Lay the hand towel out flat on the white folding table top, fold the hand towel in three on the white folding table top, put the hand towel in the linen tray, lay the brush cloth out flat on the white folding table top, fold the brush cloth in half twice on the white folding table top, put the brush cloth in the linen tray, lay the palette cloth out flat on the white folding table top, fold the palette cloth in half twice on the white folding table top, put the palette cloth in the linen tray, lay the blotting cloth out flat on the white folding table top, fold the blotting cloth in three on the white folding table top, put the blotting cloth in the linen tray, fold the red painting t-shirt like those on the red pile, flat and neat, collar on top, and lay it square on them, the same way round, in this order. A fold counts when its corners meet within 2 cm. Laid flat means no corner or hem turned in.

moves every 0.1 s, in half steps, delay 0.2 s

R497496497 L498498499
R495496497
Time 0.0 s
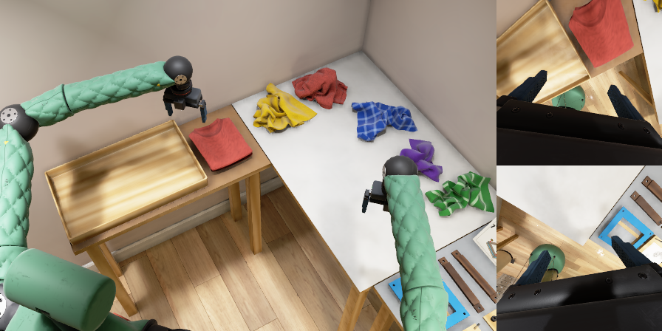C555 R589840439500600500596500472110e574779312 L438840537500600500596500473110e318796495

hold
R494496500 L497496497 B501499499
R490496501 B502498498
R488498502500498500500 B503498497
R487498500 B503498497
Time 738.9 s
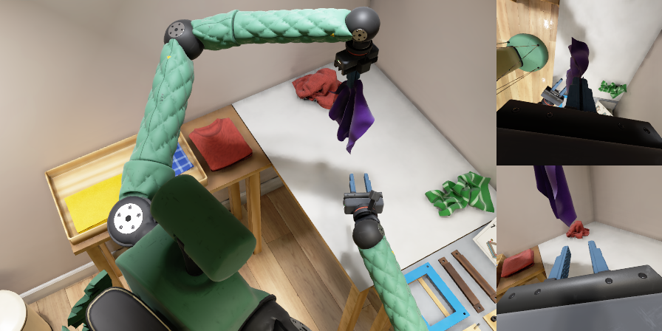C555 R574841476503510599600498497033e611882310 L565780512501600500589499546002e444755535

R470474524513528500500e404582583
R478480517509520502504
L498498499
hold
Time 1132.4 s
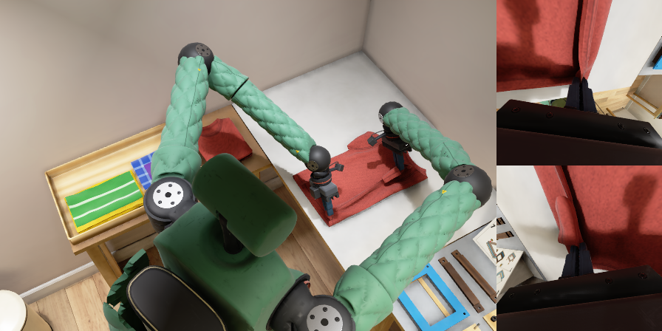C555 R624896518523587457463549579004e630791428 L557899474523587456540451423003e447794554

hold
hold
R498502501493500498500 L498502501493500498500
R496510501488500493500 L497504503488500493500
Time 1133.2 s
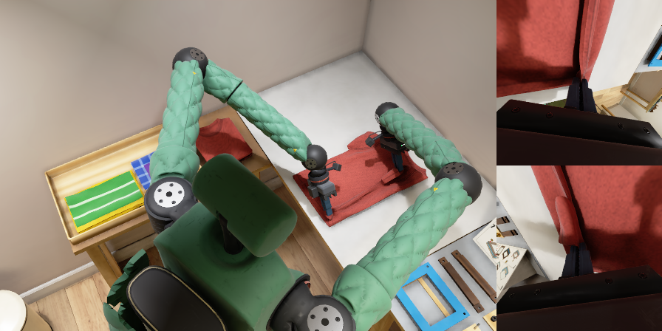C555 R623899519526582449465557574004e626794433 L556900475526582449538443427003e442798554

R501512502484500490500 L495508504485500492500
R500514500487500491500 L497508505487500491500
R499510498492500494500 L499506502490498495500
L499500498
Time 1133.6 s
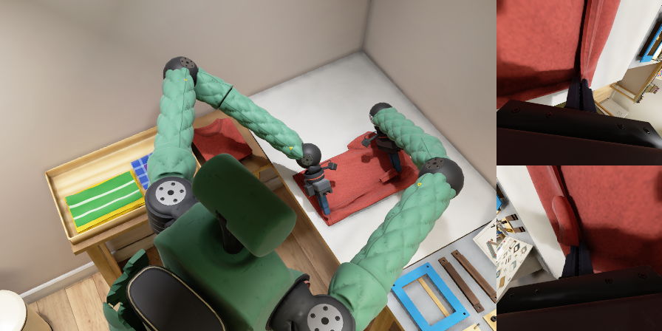C555 R623903520531574440469568567004e618799440 L555903477531574440534432435003e434807553

L501496496500500500500
hold
hold
hold
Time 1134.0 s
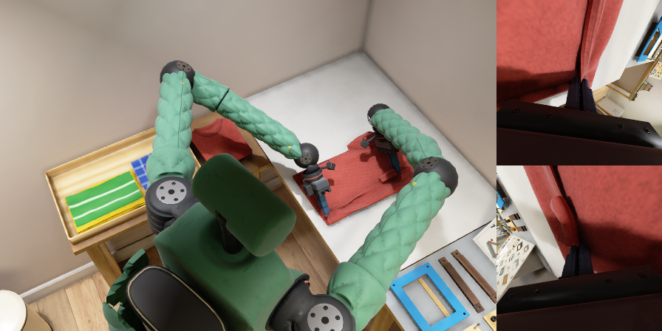C555 R623904520532572438470570565004e615801442 L555903477532571437533430437003e431811553

R499494496500500500514 L499496498500500500514e506502500
R499492496500500500511 L499494496500500500511
R499490496
L501496496
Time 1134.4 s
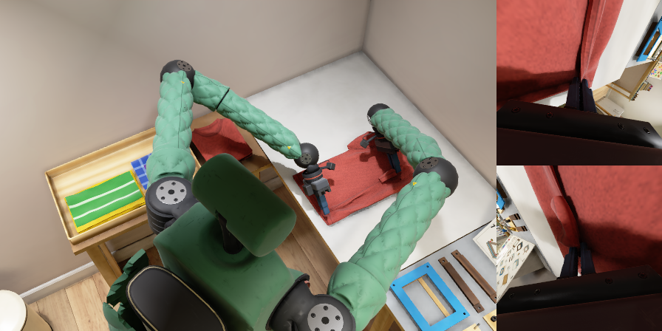C555 R623903520532571438470570565015e615801442 L555903477532571437533430437012e431810553

R499494498 L501494498
R498494499 L499494498
R493486506 L493486506
R489478514 L490478516
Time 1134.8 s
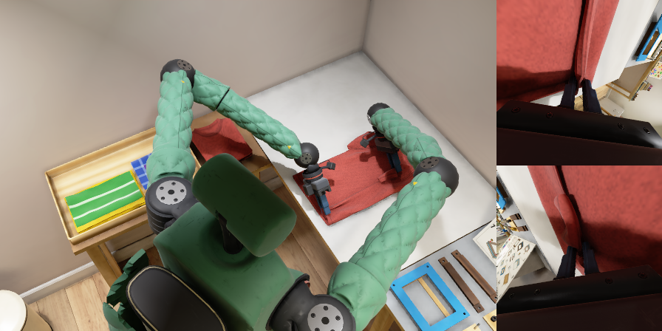C555 R623903520532571438470570565015e615801442 L555902477532571437533430437014e431810553

R487472521 L487472521
R487472521 L487472521
R489474520 L489472518
R492476515 L491476517
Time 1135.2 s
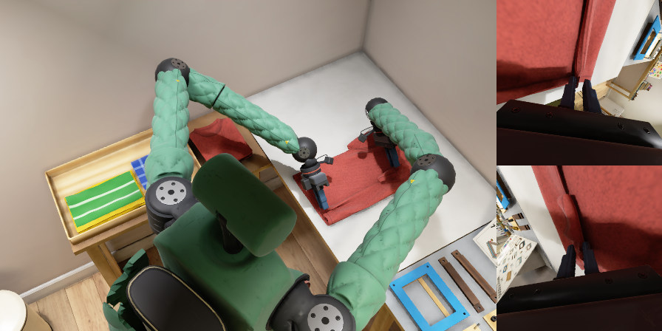C555 R620899524532572438470570565015e613800444 L553898481532571437533430437014e427808553

R494484508e469514522 L495484510
hold
L499496496
L499498496
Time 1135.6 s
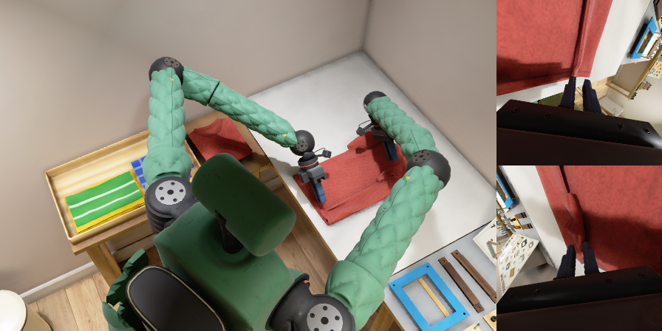C555 R619895527532571438470570565015e610799446 L551894484532571437533430437014e422806552

hold
hold
R499496496
R499494496
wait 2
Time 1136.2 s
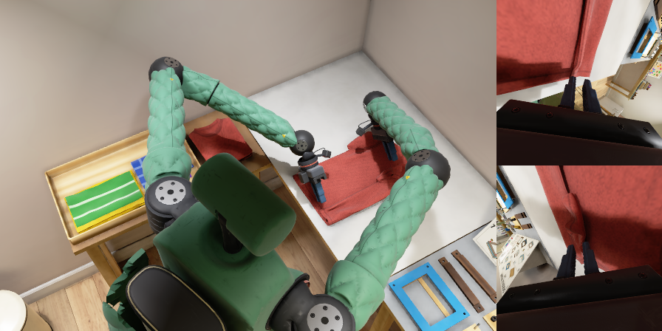C555 R619895527532571438470570565015e610798446 L551895484532571437533430437014e422806552

hold
R488488514512498507505 L489490518512500507506
R475480535523498514510 L476482539525500513511e506448505
R471472542528500517500 L473474548530500516500
R470476540530500516505e500498500 L475478547530500516505
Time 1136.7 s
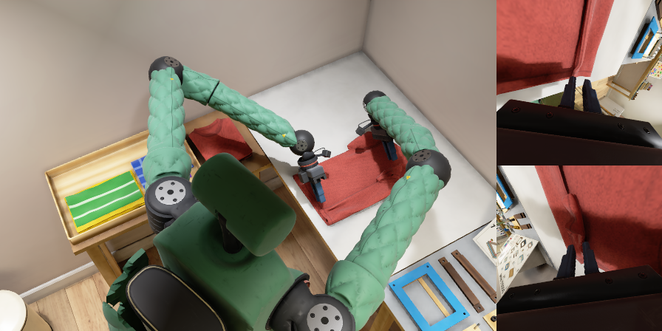C555 R618895528531574440469567567015e611797445 L550894486531574440534432435014e422804552

R473476544530500516500 L475480549532500515500
R470482545530498516505 L474486552532500515505
R466492548529500514500 L472494552530500516500
R466496552529502514505e490522509 L471498555530500516504e516464499
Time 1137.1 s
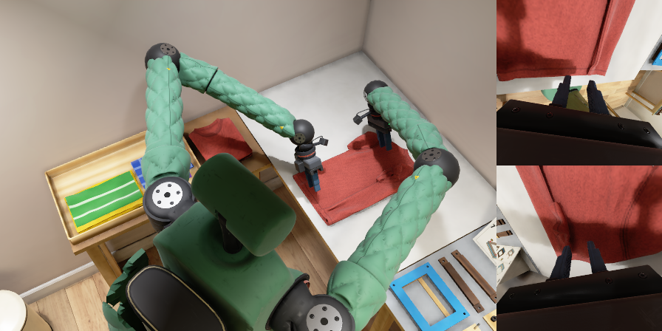C555 R612889538522588458462548579030e614793443 L544890497522588457541452422030e422791553

R462504553527504515500 L471506555530500516500
R459508552527504513505 L470514553530500516505
R456512555529506512500e477538520 L468518553530500518500
R459512552527506513500 L471520550528500517500e509520503
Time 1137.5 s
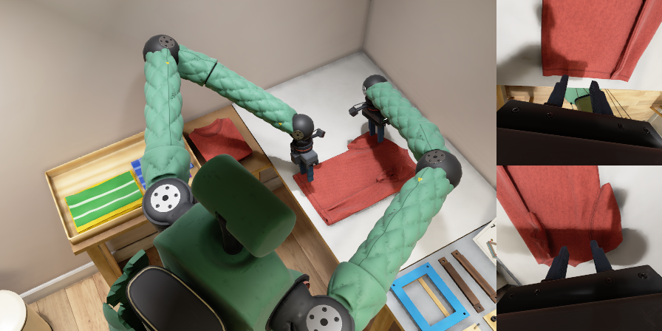C555 R604889550512596476459527587040e615794442 L538890509512597477545474414039e422783552

R472506533517504507500 L483512532519502509500
L492504509507500504500
R498496499 L499496498
hold
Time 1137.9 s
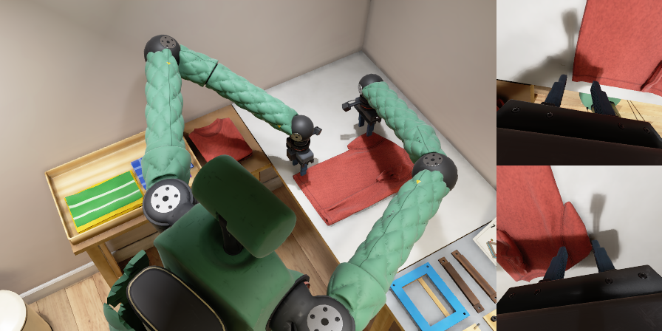C555 R597892560504600492461509592045e614798443 L533894519502600495546495411044e423784553

hold
hold
R515492473502486501503
R530486447505474503496
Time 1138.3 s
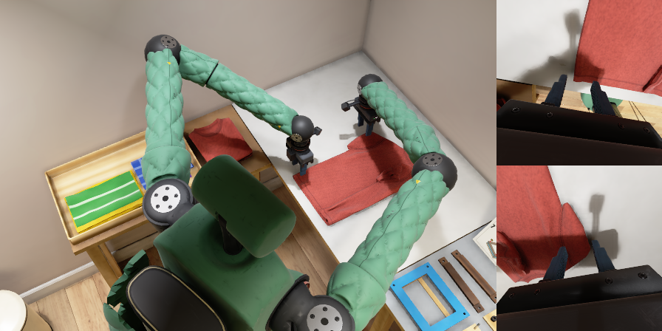C555 R596892560504600493461508592045e614798443 L533894519502600496546496412044e423784553

R542482433506470505500e558496449 Le511506501
R537484435504470505500
R534484440503470503500
R532488438503470503497e542502454
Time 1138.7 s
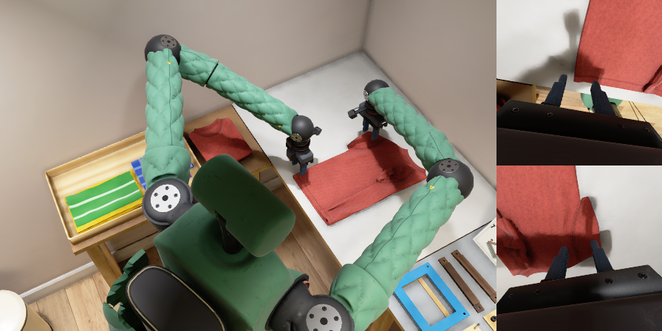C555 R601891552503600496447505585041e624795434 L533894519502600496546496412044e423784553

R533494438503470503500
R535502437503470503500
R536508433501470502500e534512454 Le509506502
R536508431498472501496
